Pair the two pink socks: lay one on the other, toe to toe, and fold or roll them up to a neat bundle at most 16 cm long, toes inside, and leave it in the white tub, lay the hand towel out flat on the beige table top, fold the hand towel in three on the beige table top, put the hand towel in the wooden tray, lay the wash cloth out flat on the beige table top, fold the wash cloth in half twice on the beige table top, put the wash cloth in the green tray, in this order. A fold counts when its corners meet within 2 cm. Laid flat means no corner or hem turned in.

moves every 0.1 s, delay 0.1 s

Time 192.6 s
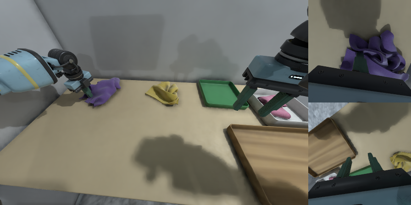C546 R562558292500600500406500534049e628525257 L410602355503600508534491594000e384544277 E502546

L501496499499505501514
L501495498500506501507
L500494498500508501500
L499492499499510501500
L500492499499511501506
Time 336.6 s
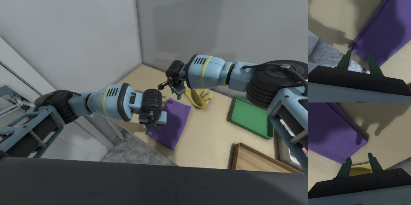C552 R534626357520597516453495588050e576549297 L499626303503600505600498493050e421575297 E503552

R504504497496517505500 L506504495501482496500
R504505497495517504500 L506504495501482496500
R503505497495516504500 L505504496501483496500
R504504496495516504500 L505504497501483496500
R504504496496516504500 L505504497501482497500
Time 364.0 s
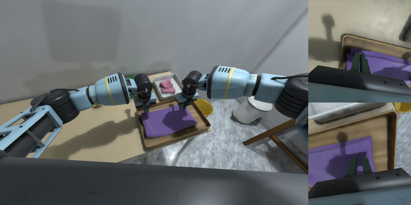C552 R543636338500600499595500531016e596554291 L487636332500600500595500531000e419575297 E503552

R500508501 L500509501
R501506500 L500506501
R501505500 L500505501
hold
R500502500 L499502500
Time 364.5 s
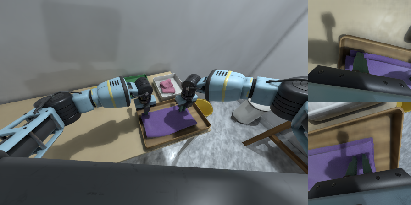C552 R543639339500600500595501531016e596555291 L487640333500600500595500531000e420576296 E503552

L499501500
hold
hold
L499496501
L499492501
L499490502
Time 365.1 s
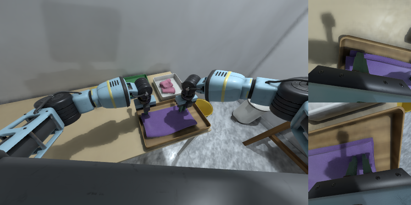C552 R543640339500600500595501531016e596555291 L487639333500600500595500531000e419576296 E503552

L500491502
L500495503
L500501503
L500507502
L500510501
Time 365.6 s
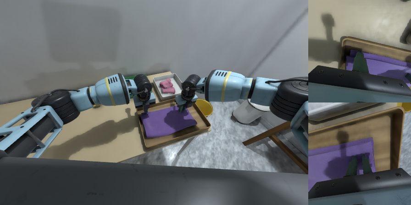C552 R543640339500600500595501531016e596555291 L486637334500600500595500531000e419575297 E503552

L500509500
L500507500
L500504500
hold
R501500500
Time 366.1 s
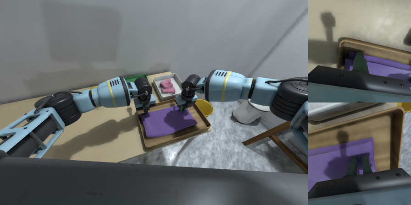C552 R543640339500600500595501531016e596555291 L486640334500600500595500531000e420576296 E503552

R502500501
R504500502
R505500502
R505501502
R504501502
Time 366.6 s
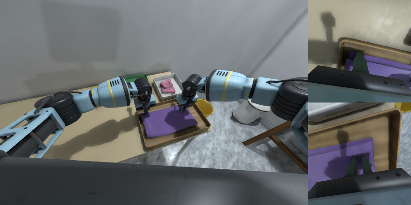C552 R544639339500600500595501531016e596555290 L486640334500600500595500531000e420576296 E503552

R504500502
R504500501
hold
hold
R500500501
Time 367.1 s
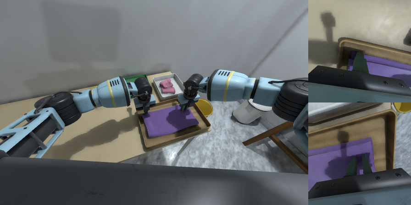C552 R546639340499600500595501531016e597555290 L486640334500600500595500531000e420576296 E503552

hold
hold
hold
R500500500 L500502501
L500503501
R500499500
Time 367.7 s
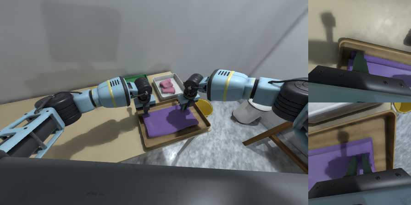C552 R546639340500600500595501531016e597555290 L486641334500600500595500531000e420576296 E503552

hold
R501500500
R502500501
R503501501
R503501501
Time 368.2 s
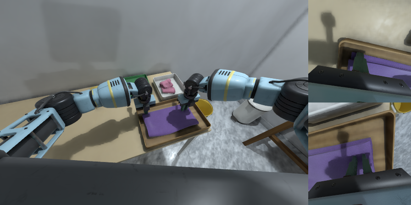C552 R546639340500600500595501531016e597555290 L486641334500600500595500531000e420577296 E503552

R503501502
R504500502
R503500501
R502501501
hold
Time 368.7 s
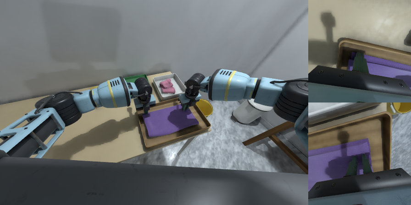C552 R548639341500600500595501531016e598555290 L486641334500600500595500531000e420577296 E503552

hold
R501500500
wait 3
R500499500e499495501
R499496500
R497491500 L500497500
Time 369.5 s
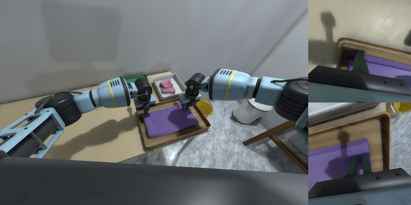C552 R548639341500600499595501531016e598555290 L486641334500600500595500531000e420577296 E503552

R496486499 L500493500
R497483499 L500487500
R497482499 L500481500
R496481499 L500478500
R496481498 L500477500
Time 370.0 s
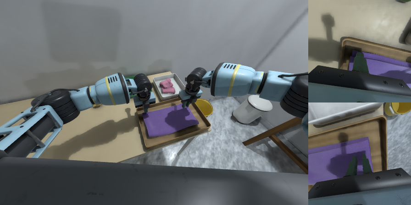C552 R546630340500600500595500531016e599549290 L486633334500600500595500531000e419573297 E503552

R496481498 L500477500
R496481498 L501479500
R496483498 L500480499
R496484499 L500481499
R497489500 L500486499
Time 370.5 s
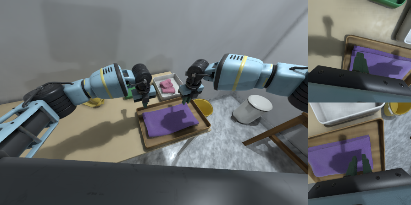C552 R544621339500600500595500531016e599545289 L486622334500600500595500531000e418569298 E503552

R498493501 L500491500
hold
hold
L500500500
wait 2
L498500498500502500500
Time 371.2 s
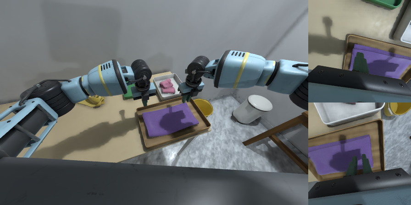C552 R544618340500600500595501531016e599544290 L486619334500600500595500531000e418567299 E503552

L495500496500504500508
L490501491500506500500
L486502487500509500510
L482503484500511500500
L480503482500512500507
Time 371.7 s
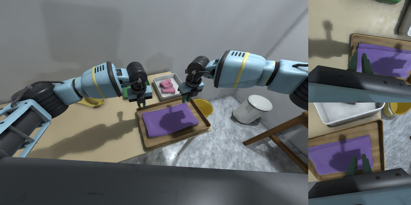C552 R543618340500600500595501531016e599544290 L480620328500600500598500518014e410567297 E503552

L480504482500513500500
L480505482500514500505
L480506481500513500500
L479507480500513500504
L480508481499513501500
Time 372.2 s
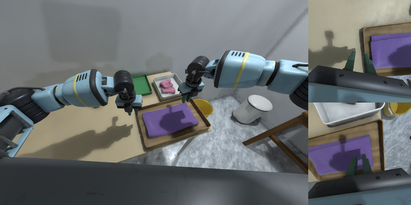C552 R544618340500600500595501531016e599544290 L470622319501600501600499495030e399568292 E503552

L481509483499513501504
L484509485500512500500
L487509487500510500500
L491507491500507500500
L495505495500504500500
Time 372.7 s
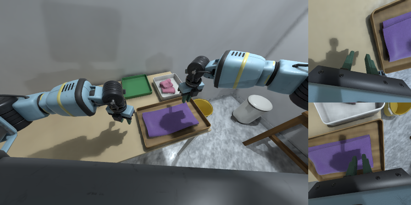C552 R544618340500600500595501531016e599544290 L461627310500600501596500473034e388569285 E503552

L497502498499502500500
hold
L500500500500500500500
hold
hold
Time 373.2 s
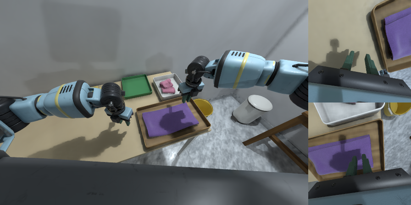C552 R544618340500600500595501531016e599544290 L461628310500600500596500471034e388569284 E503552

L502499501500499500500
L504499502500497500500
L508498504500495500500
L511497506500492500500
L514496509500490500500
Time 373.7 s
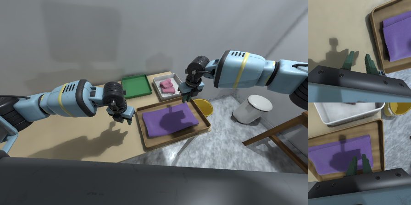C552 R544618340500600500595500531016e599544290 L463627311500600500597500476034e389569285 E503552

L516496510500489500500
L517496510500488500500
L517497510500487500500
L518499510500488500500
L519501510500488500500
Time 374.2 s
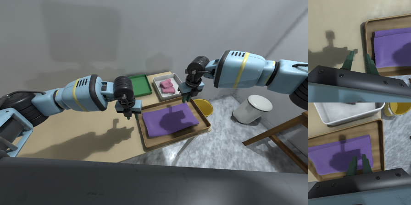C552 R544618340500600500595500531016e599544290 L472625316500600500600500499034e398570290 E503552

L520502510501487500500
L519503510501487500500
L519503509500488500500
L518504508500489500500
L515508507500491500500
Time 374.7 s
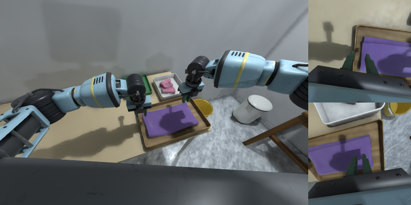C552 R544618340500600500595500531016e599544290 L483627322500600500598500522034e409572295 E503552

L511512506500494500500
L506512504501496500500
L503509502
L501505500500499499500
hold
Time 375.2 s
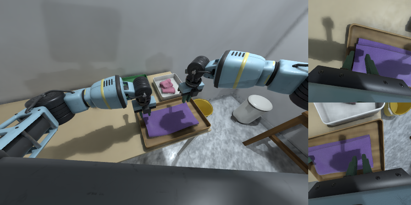C552 R543618340500600500595501531016e599544290 L487632324500600500595500531034e415575296 E503552

L499500500500500500500
hold
L500500500
L501501500
L501502500
L501504500
L501505501
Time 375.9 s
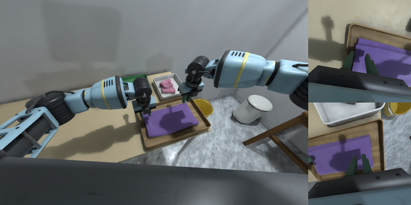C552 R544618340500600500595501531016e599544290 L487633324500600500595500531034e415575296 E503552

L501507501
L501509500
L501511500
L500512500
L500509500
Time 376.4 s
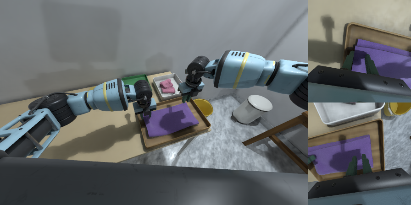C552 R544618340500600500595501531016e599544290 L487638324500600500595500531034e416577295 E503552

L501506500
L501503500
hold
hold
hold
L500501500500500500495
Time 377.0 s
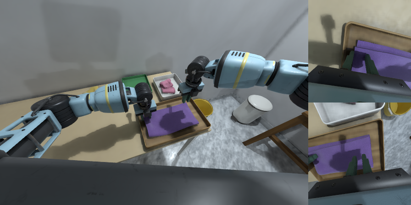C552 R544618340500600500595501531016e599544290 L488640324500600500595500531033e416578295 E503552

hold
L501500501500500500496
L502500501
L502501501500500500497
hold
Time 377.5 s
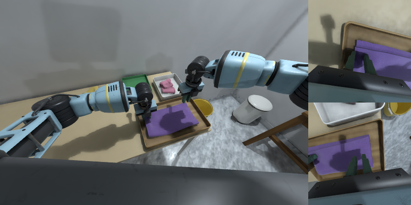C552 R544618340500600500595501531016e599544290 L488640325500600500595500531023e417578295 E503552

L501501500500500500496
L502500500
hold
L501501500
hold
hold
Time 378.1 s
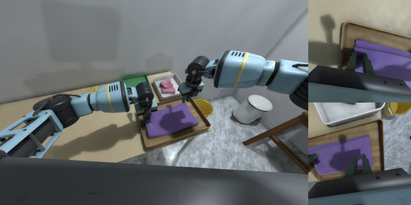C552 R544618340500600500595501531016e599544290 L489640325500600500595500531019e418578295 E503552

hold
L499500499500500500508
L497499498500500500516
L496499499
L496500499
hold
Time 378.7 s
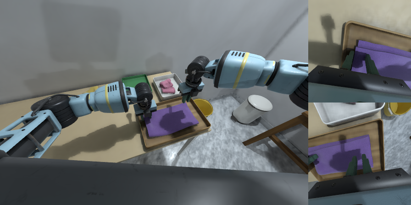C552 R544618340500600500595501531016e599544290 L488639324500600500595500531035e416578295 E503552

L499501500
L499502500
L499504500
hold
L500502500500500500496
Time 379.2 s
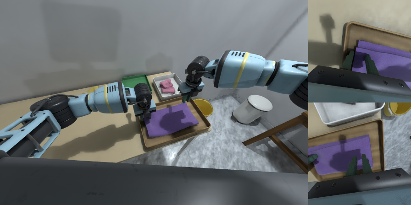C552 R544618340500600500595501531016e599544290 L487640324501600500595499531035e416578294 E503552

hold
L500502501500500501495
L501502501
L502502500500500500496
L503502500
